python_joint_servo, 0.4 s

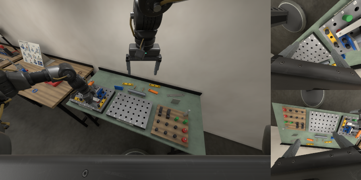R joints 132 5 -108 101 -68 39 -172, 456 -32 535, 0 0 -100, 0 100 0, 110. L joints 83 48 -101 99 -65 2 67, 497 304 217, -2 -22 -98, 95 29 -9, 110. Torso joints 939. Base. Head 0 51. Camera 126 0 809, 63 0 -78, 0 -100 0
right.servo_j([2.310, 0.082, -1.876, 1.764, -1.182, 0.676, -3.010])
right.gripper.move(0.110)
left.servo_j([1.443, 0.843, -1.768, 1.727, -1.139, 0.032, 1.171])
left.gripper.move(0.110)
torso.move(0.939)
base.move(0.000, 0.000, 0.000)
head.move(0.001, 0.892)

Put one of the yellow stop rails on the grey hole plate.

right.servo_j([2.316, 0.082, -1.875, 1.759, -1.186, 0.685, -3.015])
left.servo_j([1.570, 0.765, -1.929, 1.711, -1.187, -0.014, 1.150])
torso.move(0.935)
